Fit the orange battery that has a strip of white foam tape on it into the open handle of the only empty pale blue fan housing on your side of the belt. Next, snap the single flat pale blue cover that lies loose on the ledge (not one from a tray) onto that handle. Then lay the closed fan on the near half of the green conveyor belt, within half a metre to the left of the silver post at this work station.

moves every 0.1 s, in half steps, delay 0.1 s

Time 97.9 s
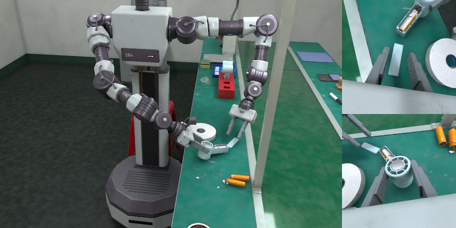C529 R542694525583556502507494400050e435639562 L569698550458570442419500558042e606592621

L497488502504504503500
L494478501507510505500
L491466496509520509500
L489464488512526509500
L488470475515530510500
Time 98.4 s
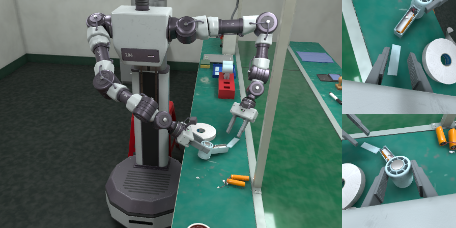C529 R542694525583556502507494400050e435640562 L569695550453571447423495563042e606590622

L486484459518530511500
L487496448519532513500
L486502442517532514500
L478502441517532514500
L466504443516530512500
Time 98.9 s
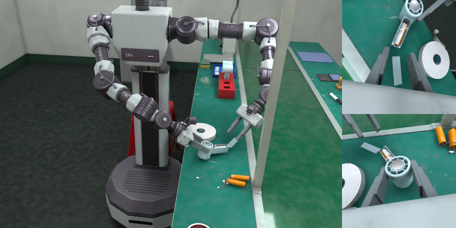C529 R542694525583556502507494400050e435640562 L566692540435571471442479579042e606598612

L449504451512524509500
L440506463510518506500
L445508476506514503500
L460506486504510503500
L476504495
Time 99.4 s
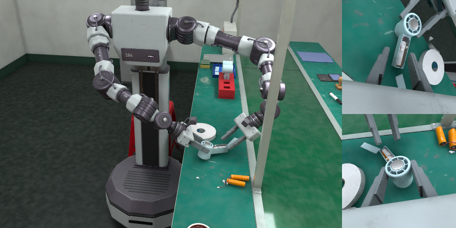C529 R542694525583555502506494400050e435640562 L555694528426567491460467585042e598613590

hold
hold
hold
hold
L496500500
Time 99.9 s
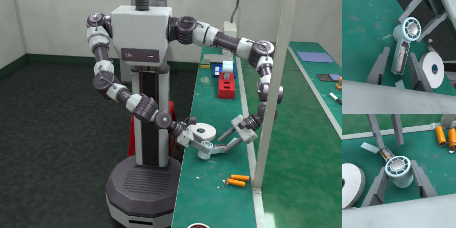C529 R542694525583556502506494400050e435640562 L553694528426567493461466586042e598614589

L493504499
L488506500502498499500
L488508500
L488508500
L492508498
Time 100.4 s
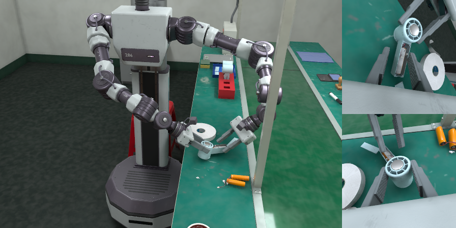C529 R542694525583556502507494400050e435640562 L552695527426567493460466585042e597615589

L493508499
L494510501
L494510501
L496506500
L499502498
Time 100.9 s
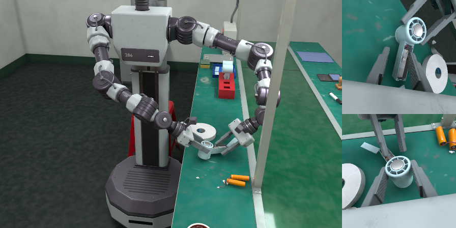C529 R542694525583556502507494400050e435640562 L550698526426567492460466585042e597616587

L501500497
L503500496
L500500496
L501498497
L501498497
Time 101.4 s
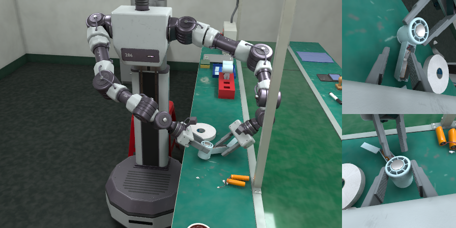C529 R542694525583555502507494400050e435640562 L551699525426567493460465585042e596617586

L501498497
L501498497
hold
hold
hold
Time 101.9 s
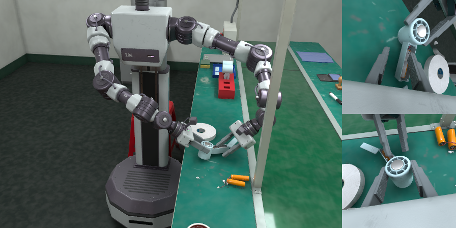C529 R542694524583555501506494400050e435640562 L551699525426567493461465585042e595617585

L498490505
L499482510
L500474516
L497474520
L498482517
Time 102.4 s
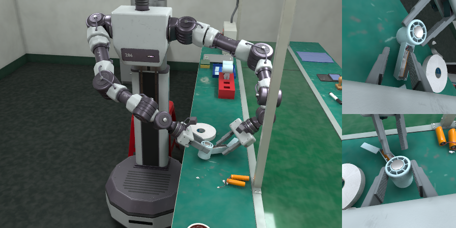C529 R542694525583555502507494400050e435640562 L551696526426567492460466585042e597614588

hold
L499496503
hold
hold
hold
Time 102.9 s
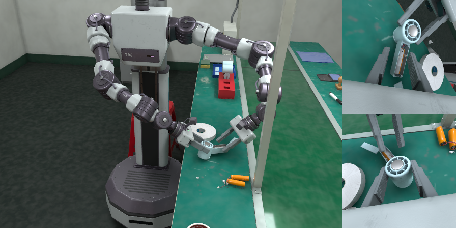C529 R542694525583555502507494400050e435640562 L551694527426567492460466585042e598614589

R497496504500500500524 L513494511496496497500
L532490521495492496500
L558484534492484493500
R497498504 L568484544488478491500
L559488552484472488500
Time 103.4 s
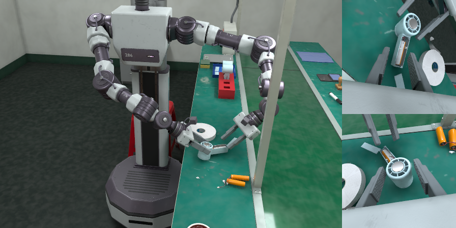C529 R542694525583556502507494400069e435639562 L559693531429569485454470583042e601610596

R495496503 L538492552481470487500
R483488503 L521496550481468487500
R466478501499500498504 L516500548481468487500
R445464501 L515500551480468488500
R428452502500500500506 L515502551481468490500
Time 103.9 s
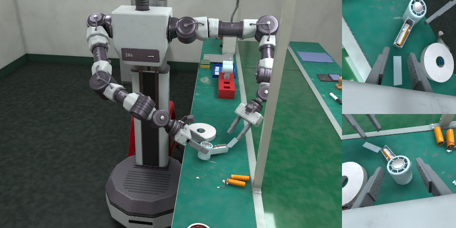C529 R537690525583555502507494400079e428640561 L568692544445571457430489571042e606591617

R417444503 L514508545483470491500e501480534
R414442502 L508516535486476492500e501502513
R423446502 L499524514490486494500e502518495
R434452501 L495530503e502526483
R451462498 L494520494499498498500
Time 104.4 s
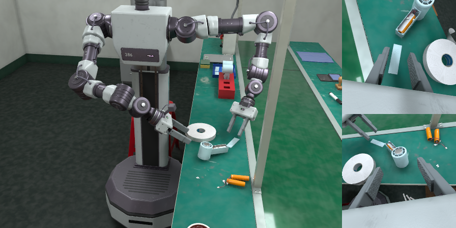C529 R520679525583555502506494400081e411639559 L569696550457569442419500559042e606589621

R465474499500500500505
R480486502
hold
L499498503
hold
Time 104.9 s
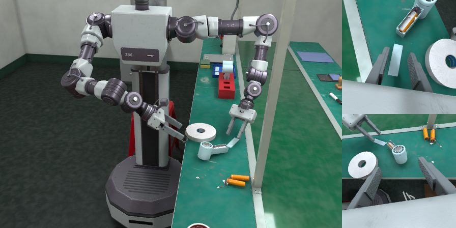C529 R514675524583556502506494400086e404637558 L569698550458570442419500558042e606591620

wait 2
R499498503500500500503
R499498503500500500503
R499498503500500500495
hold
L498500501498500501495
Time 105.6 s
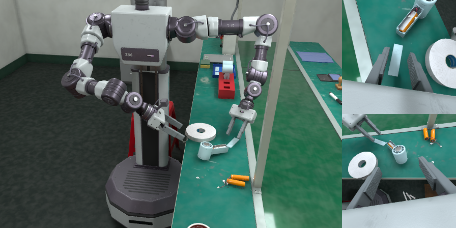C529 R514675524583556502506494400084e404637558 L569698550458570442419500558042e606591620

L496516497
L494532494500500500495
L496536493
L498528497500498500500
L498516501
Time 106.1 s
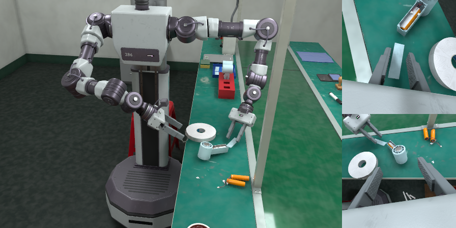C529 R514675524583556502506494400083e404637558 L569703548458569441419500558036e606595617

hold
hold
L498498501500500500464
hold
hold
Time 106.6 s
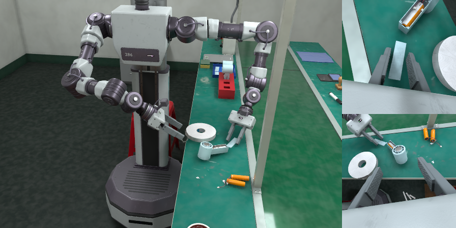C529 R514675524583556502506494400083e404637558 L569705548458569441418500558035e606597616

hold
hold
hold
hold
hold
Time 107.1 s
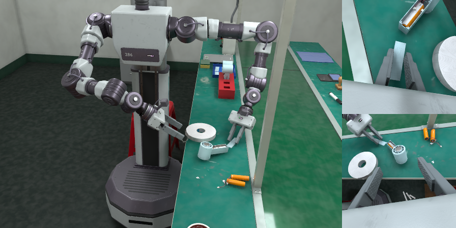C529 R514675524583556502506494400083e404637558 L569705548458569441418500558024e606597616

L497476502500502500500
L495454503498506501500
L491432496496514505500
L484426488493524508500
L480440477491530509500
L479464471491534509500
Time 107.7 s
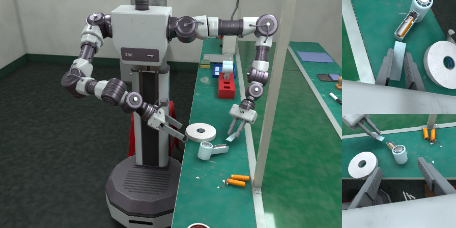C529 R514675524583556502506494400083e404637558 L567695547452567443423499564024e606591619

L474484466490536510500
L475492464490538510500
R498498501 L474496466491534509500
L479496471493528508500
L484504479494520506500
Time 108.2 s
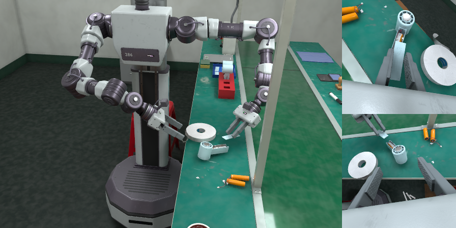C529 R514675524583556502506494400083e404637558 L562690539432558456445499584024e606597614

L491514489497512504500
L495514496498506501500
hold
hold
hold
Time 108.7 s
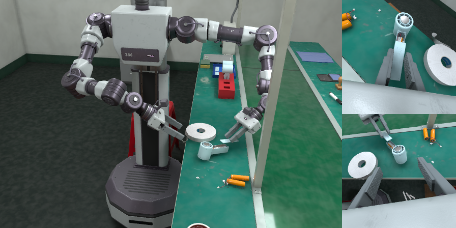C529 R514675524583556502506494400083e404637558 L560692536426555461454500589024e605602609

L485498497500498500500
L471498489
L454498480500498500500
L449500478500498500500
L458506482
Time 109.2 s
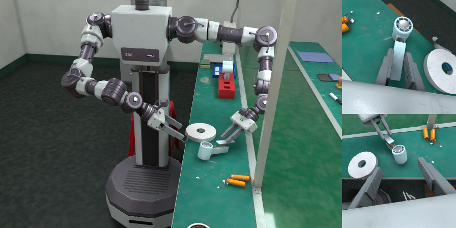C529 R514675524583556502506494400083e404637558 L554692533426555461453500588024e605603608

L473512488
L485514494
L492510498
L497506499
hold
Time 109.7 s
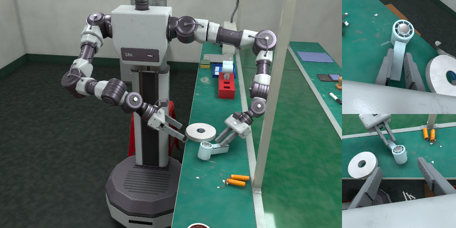C529 R514675524583556502506494400083e404637558 L549695531426555460452500588024e604607605

hold
hold
hold
hold
hold
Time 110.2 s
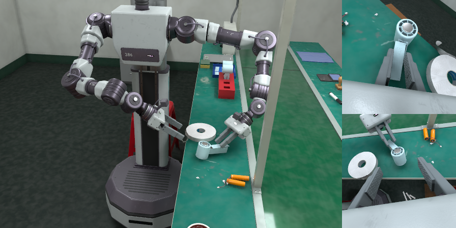C529 R514675524583556502506494400083e404637558 L549695530426555460452500588024e604607605

hold
hold
L497492504
L497488504500502500500
L496488505500508500500
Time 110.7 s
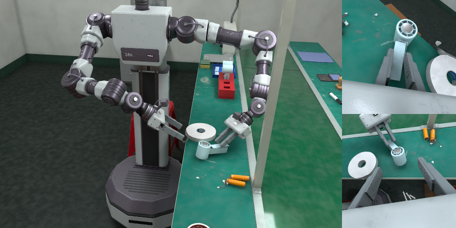C529 R514675524583556502506494400083e404637558 L549695531426555460452500588024e604607605

L493492504500514500500
L492498502500512500500
L492502502500508500500
L494504501
L496502500
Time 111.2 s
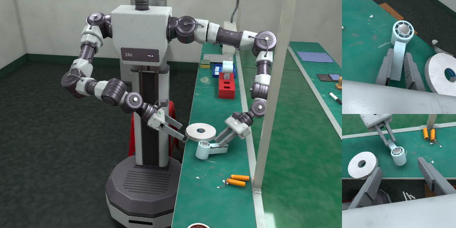C529 R514675524583556502506494400083e404637558 L548694531423555466459499591024e604608604

L497502502
hold
hold
hold
L497498502
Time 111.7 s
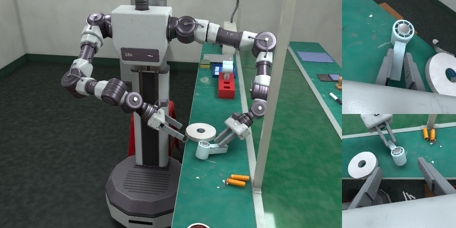C529 R514675524583556502506494400083e404637558 L548695531423555466459500591024e604608603

L496498500
hold
hold
hold
hold
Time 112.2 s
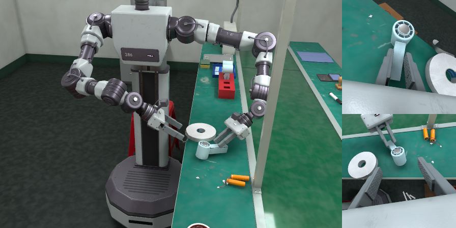C529 R514675524583556502506494400083e404637558 L547695531423555466459499591024e603608603

L497504502
L497510502
L497514502
L499516503
L499518503
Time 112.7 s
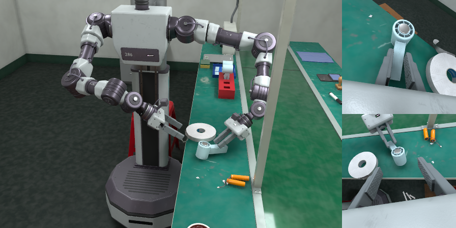C529 R514674524583556502506494400083e404637558 L547695531423554466460500591024e603609603

L499520503
R500500500
L497520504
hold
L497520504503500496500
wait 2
L498500501502500499500
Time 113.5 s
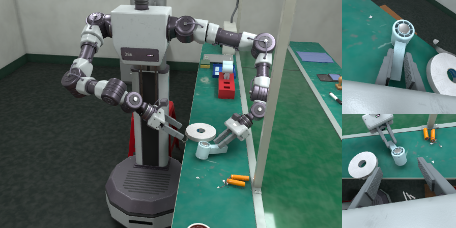C529 R514675524583556502506494400083e404637558 L547696531422553466460501592024e603610602

L499498503503500496500
L497490504
L497484504
L497482504
hold
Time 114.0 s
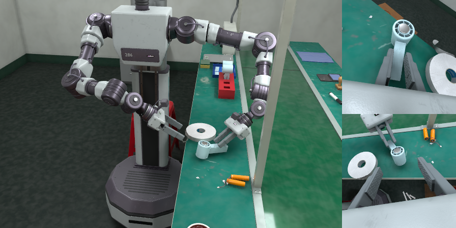C529 R514675524583556502506494400083e404637558 L547694530423555466460500592024e604608603

hold
hold
hold
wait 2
L498502501
L498506501
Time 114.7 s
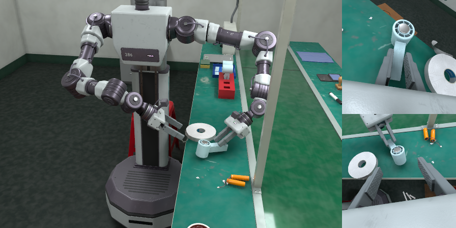C529 R514675524583556502506494400083e404637558 L547694531423555466460500592024e604608604

L498510501
L499508503500500500515
L497504504500500500512
hold
hold
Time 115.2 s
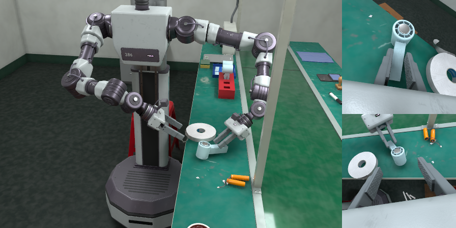C529 R514675524583556502506494400083e404637558 L547695531423555466460500592034e603609603

hold
hold
L493506499
L489512497
L486514496500500500503
L489512497500500500503
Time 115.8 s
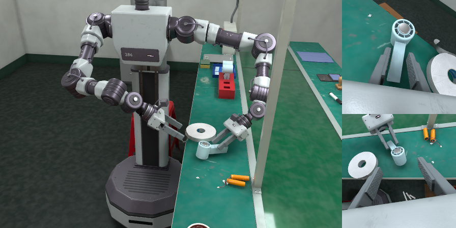C529 R514675524583556502506494400083e404637558 L546697530423555466460500592036e603610602

L493506499500500500503
L496502500500500500495
hold
L498498501500500500462
hold
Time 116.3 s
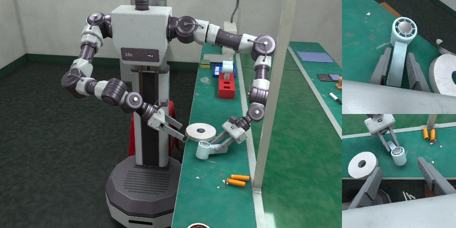C529 R514675524583556502506494400083e404637558 L545699530423555467460500592033e602612601

hold
hold
hold
hold
hold
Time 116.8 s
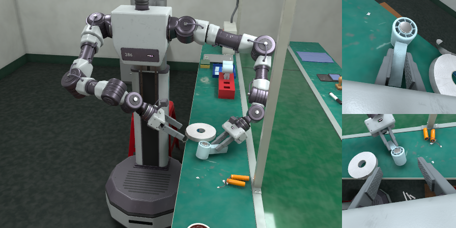C529 R514675524583556502506494400083e404637558 L545699529423555467460499592025e602612601

hold
L501476502500494500500
L506456499500486500500
L522442494499476498500
L537450493498468501500
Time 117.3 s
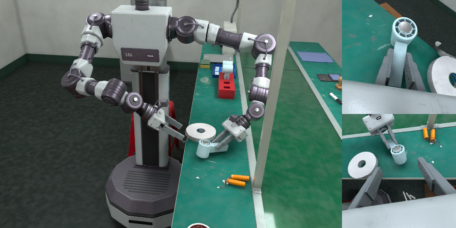C529 R514675524583556502506494400083e404637558 L546695529425555464456499590025e603609603

L555466487498462501500
L566482486498460501500
L570492486500460500500
L569494489500460500500
L569494489498458501500
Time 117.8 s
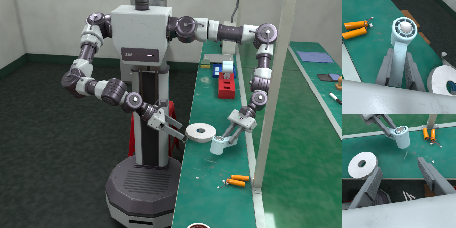C529 R514675524583556502506494400083e404637558 L558689526438555443432500573025e606600611

L569494491498458501500
L569494491498458501500
L569496491500460500500
L570496490500460500500
L569496491500460500500
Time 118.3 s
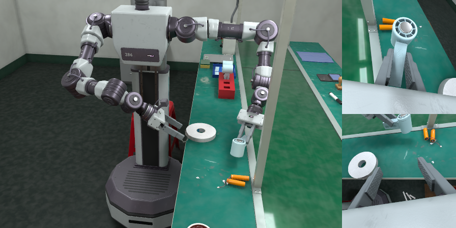C529 R514675524583556502506494400083e404637558 L575688523461554426411499546025e606597614

L570498493499460498500
L570498493499458498500
L567498492500458500500
L567496492500458500500
L570494493500460500500
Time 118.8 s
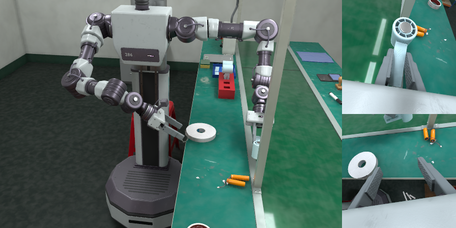C529 R514675524583556502506494400083e404637558 L592688521487554417401499515025e606596614

L570494493499460498500
L573494496499458498500
L571498497500460500500
L565512498500464500500
L553528500500470500500
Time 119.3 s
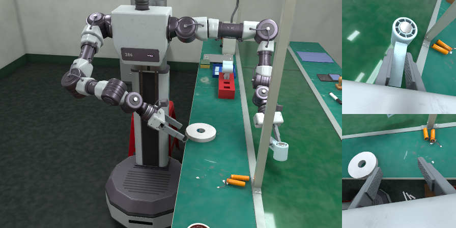C529 R514675524583556502506494400083e404637558 L609687519515555418402499481025e606596614

L530544504
L511548508499492498500
L501538506
L497524504
L498514501
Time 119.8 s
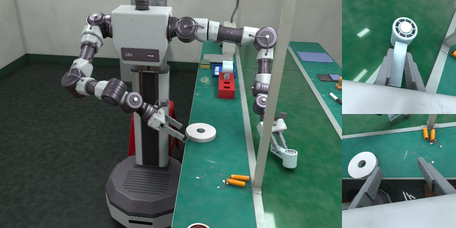C529 R514675524583556502506494400083e404637558 L617697519527554420405499468025e605605609

L497512502
hold
hold
hold
L498500501500500500519
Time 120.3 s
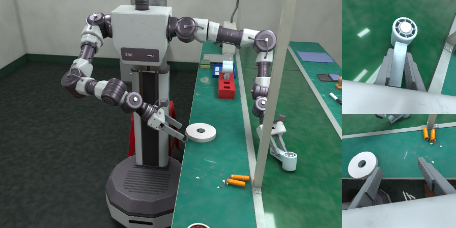C529 R514675524583556502506494400083e404637558 L617699519527554420405500468025e605606609

hold
hold
hold
hold
L497496504
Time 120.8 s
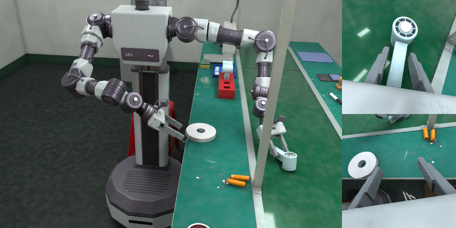C529 R514675524583556502506494400083e404637558 L617700519527554420405499468044e605607609

L498488505500500500503
L497470506
L494448515500500500512
L489426529
L482414549500500500518e507426549
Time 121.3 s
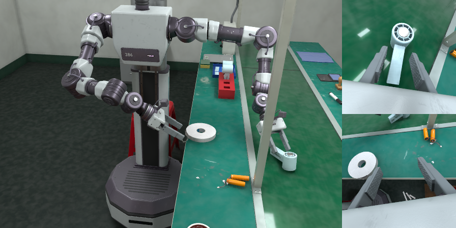C529 R514675524583556502506494400083e404637558 L616694520527555421405499467055e605603611

L478410563
L475420567500500500518
L478430563
L482444549500502500507
L486458536
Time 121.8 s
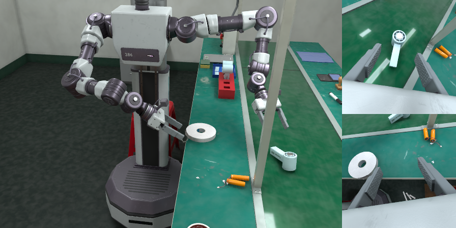C529 R514675524583556502506494400083e404637558 L611675534527555421406500467080e606584623

L490474524
L495486512
hold
L498498501
hold
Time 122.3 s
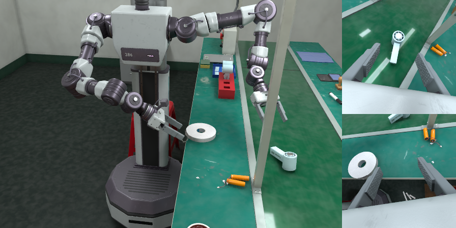C529 R514675524583556502506494400083e404637558 L610671538527555421405499468083e605578627

hold
hold
hold
hold
hold
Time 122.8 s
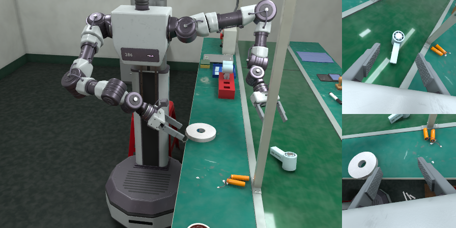C529 R514675524583556502506494400083e404637558 L610671538527555421405499468083e605578627

hold
hold
hold
hold
hold
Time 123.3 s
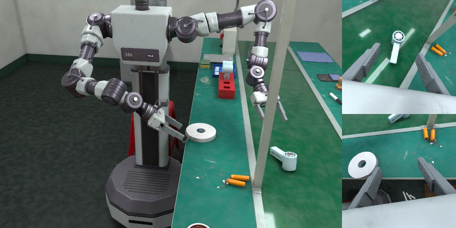C529 R514675524583556502506494400083e404637558 L610671538527555421405499468083e605578627

done
